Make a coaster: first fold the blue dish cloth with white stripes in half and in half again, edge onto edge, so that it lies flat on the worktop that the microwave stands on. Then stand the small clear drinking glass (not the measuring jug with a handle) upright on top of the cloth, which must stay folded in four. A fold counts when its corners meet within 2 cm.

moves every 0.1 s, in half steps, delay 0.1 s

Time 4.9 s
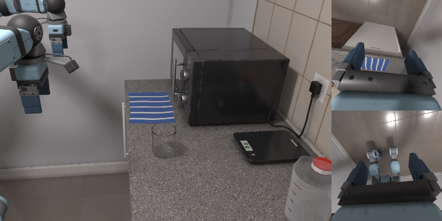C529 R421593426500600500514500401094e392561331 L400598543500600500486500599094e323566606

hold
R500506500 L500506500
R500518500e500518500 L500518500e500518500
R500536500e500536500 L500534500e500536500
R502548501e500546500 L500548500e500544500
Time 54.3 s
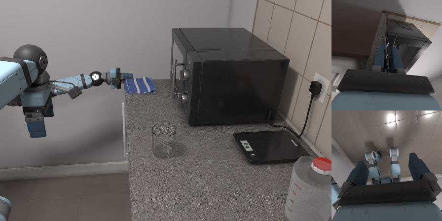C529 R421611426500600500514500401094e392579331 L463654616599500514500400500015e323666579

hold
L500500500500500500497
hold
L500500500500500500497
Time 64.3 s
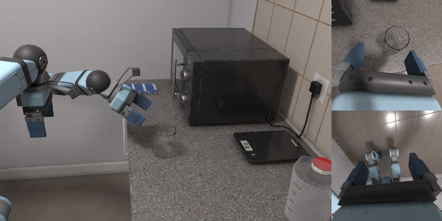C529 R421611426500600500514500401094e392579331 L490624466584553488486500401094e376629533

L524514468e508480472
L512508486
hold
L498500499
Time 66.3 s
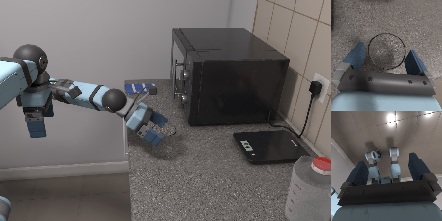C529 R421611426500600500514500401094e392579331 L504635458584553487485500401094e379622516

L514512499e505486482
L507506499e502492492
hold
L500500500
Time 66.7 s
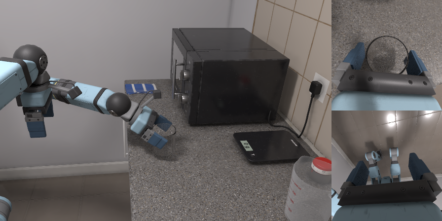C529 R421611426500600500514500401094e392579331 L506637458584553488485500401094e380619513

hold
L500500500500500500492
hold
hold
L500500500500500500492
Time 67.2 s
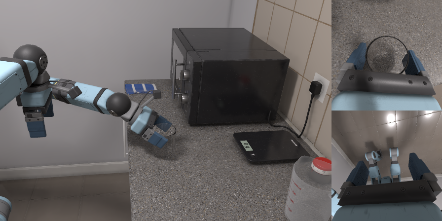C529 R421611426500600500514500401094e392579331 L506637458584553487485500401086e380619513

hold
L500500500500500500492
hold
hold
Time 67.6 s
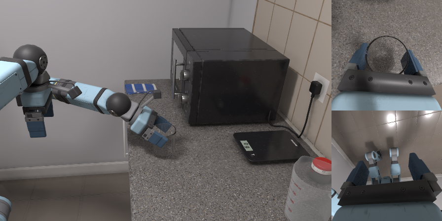C529 R421611426500600500514500401094e392579331 L506637458584553487485500401079e380619513

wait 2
L500484500
L501464503
L495444518
L487438541
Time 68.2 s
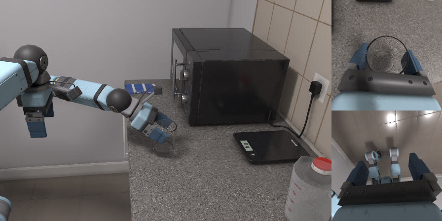C529 R422611426500600500514500401094e392579331 L506632458584553487485500401079e381617513

L482458576500498500500
L478482601500496500500
L475496611500494500500
L473498610
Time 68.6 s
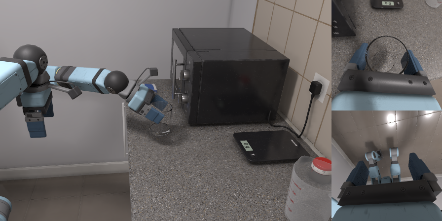C529 R421611426500600500514500401094e392579331 L502625476584553490487500401079e379617529

L472496612500496500500
L474496613500494500500
L474498613
L474498613500496500500
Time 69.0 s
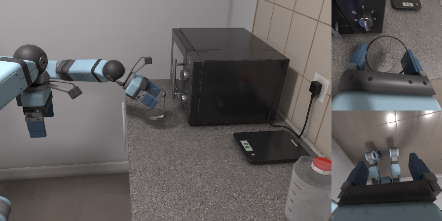C529 R421611426500600500514500401094e392579331 L497624501585553493491500400079e373620550

L475496611500494500500
L473498610500494500500
L473498610500496500500
L473496610500496500500
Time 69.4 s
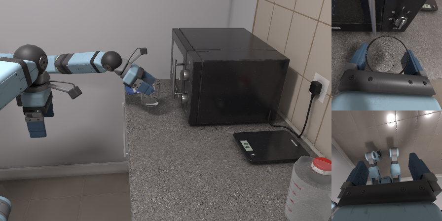C529 R421611426500600500514500401094e392579331 L491624526585553496495500400079e364622566

L473496610500496500500
L473496610500496500500
L473496610500494500500
L473498610500494500500
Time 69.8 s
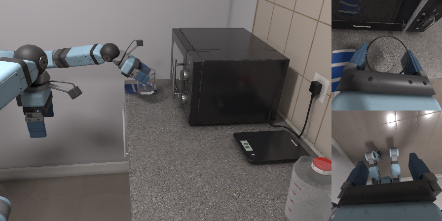C529 R421611426500600500514500401094e392579331 L486623551585553498498500400079e355622579

L474500608501494498500
L475502602501494498500
L480516580
L485530553
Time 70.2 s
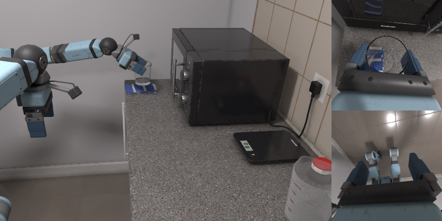C529 R421611426500600500514500401094e392579331 L481624574585553502502500400079e346622588

L493534530
L496526516
L497514505
hold
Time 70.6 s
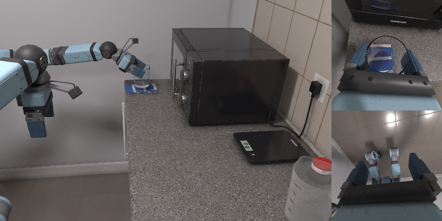C529 R421611426500600500514500401094e392579331 L479631581585553502502500400079e342624591

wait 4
L499496497
hold
hold
hold
L500508500
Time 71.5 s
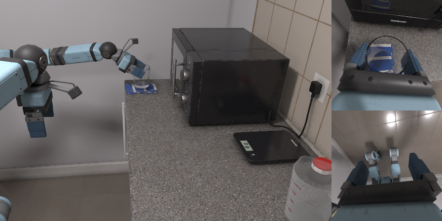C529 R421611426500600500514500401094e392579331 L479631580585553502502501400079e342624591

L499518502
L499518502
L498514504e496500503
L498510504e496498503
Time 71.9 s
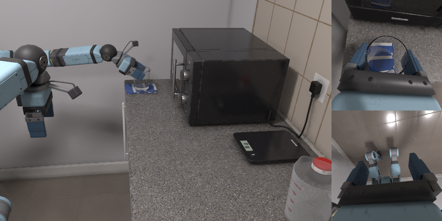C529 R421611426500600500514500401094e392579331 L480634581585553502502500400079e342626591

L498506504
hold
hold
hold
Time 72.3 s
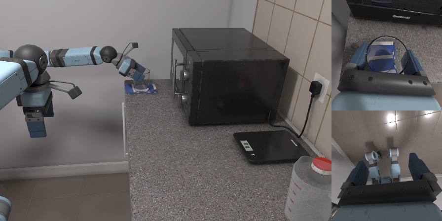C529 R421611426500600500514500401094e392579331 L479636581585553502502500400079e341625591

hold
hold
L500500500
hold
hold
L500502500500500500515
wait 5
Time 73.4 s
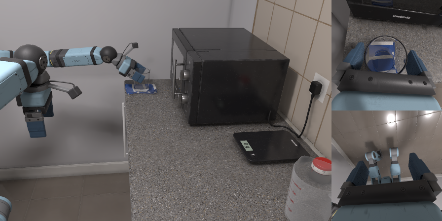C529 R421611426500600500514500401094e392579331 L479636581585553502502500400094e341626591

hold
hold
L493496501
L484486500
L471474498
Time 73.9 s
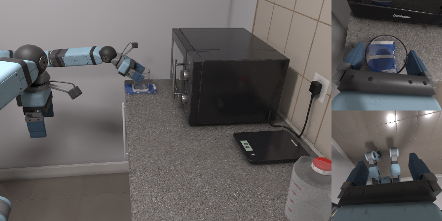C529 R421611426500600500514500401094e392579331 L478635581585553502502500400094e341626592

L458464498
L449452493
L447438485
L455428474
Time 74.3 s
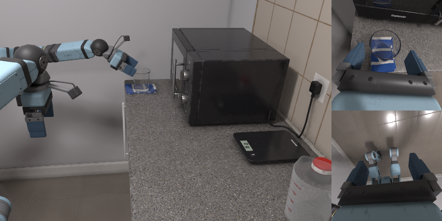C529 R421611426500600500514500401094e392579331 L469626580585553502502501400094e334623597

L471426462
L483434459
L489448469
L494468481
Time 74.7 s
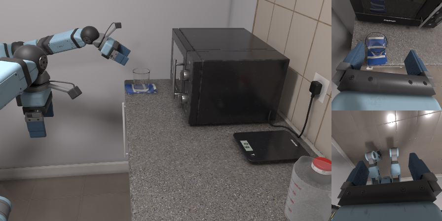C529 R421611426500600500514500401094e392579331 L462611573585553502502501400094e332619600

L498486492
hold
L500500500
hold
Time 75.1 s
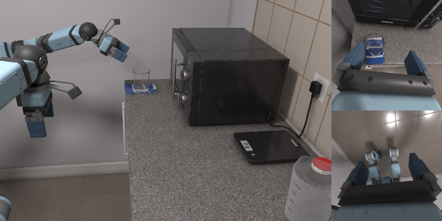C529 R421611426500600500514500401094e392579331 L461608571585553502502500400094e333617600

hold
hold
hold
hold
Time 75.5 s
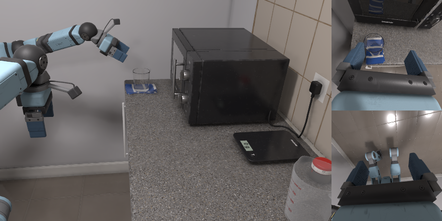C529 R421611426500600500514500401094e392579331 L461608571585553502502500400094e332617600

hold
hold
hold
hold
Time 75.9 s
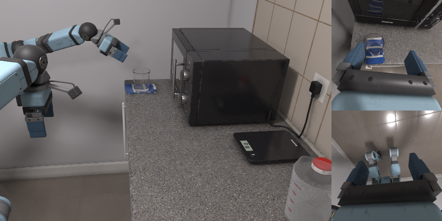C529 R421611426500600500514500401094e392579331 L461608571585553502502500400094e332617600

done
